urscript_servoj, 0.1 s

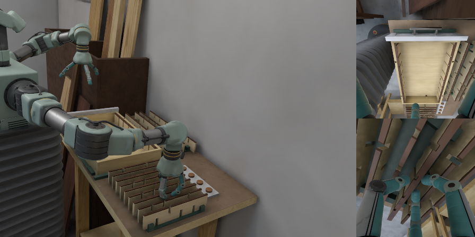R joints 90 93 -96 89 -121 101 -113, 329 -633 60, 0 0 -100, -22 -98 0, 25, tips 0 -21 147, 18 10 146, -18 10 146. L joints 104 34 -76 104 -125 137 40, 454 150 266, 1 0 -100, 95 30 1, 142, tips 0 109 127, 95 -55 129, -95 -55 129. Torso joints 373. Base. Camera -367 -1246 715, 70 61 -37, 68 -72 11
servoj([1.5712, 1.6248, -1.6739, 1.5583, -2.1128, 1.7601, -1.9637]) # right
rq_move(210) # right
set_thumb([0.000, -0.021, 0.147]) # right
set_index([0.018, 0.010, 0.146]) # right
set_middle([-0.018, 0.010, 0.146]) # right
servoj([1.8088, 0.5922, -1.3352, 1.8170, -2.1852, 2.3844, 0.6932]) # left
rq_move(0) # left
set_thumb([0.000, 0.109, 0.127]) # left
set_index([0.095, -0.055, 0.129]) # left
set_middle([-0.095, -0.055, 0.129]) # left
set_torso([0.373])
set_base([0.000, 0.000, 0.0000])

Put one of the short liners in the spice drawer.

servoj([1.5707, 1.6247, -1.6744, 1.5569, -2.1118, 1.7588, -1.9643]) # right
rq_move(212) # right
set_thumb([0.000, -0.018, 0.147]) # right
set_index([0.016, 0.009, 0.146]) # right
set_middle([-0.016, 0.009, 0.147]) # right
set_index([0.096, -0.055, 0.128]) # left
set_middle([-0.096, -0.055, 0.128]) # left
set_base([0.000, 0.000, -0.0004])
